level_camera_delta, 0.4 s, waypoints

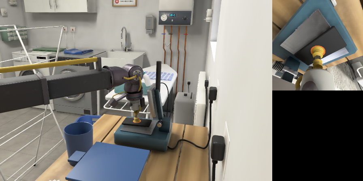R 4 396 806, 10 100 -1, -73 8 68, 0. Camera 467, 0 32 95, 100 0 0

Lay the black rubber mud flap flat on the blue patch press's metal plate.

R506508500499501501540
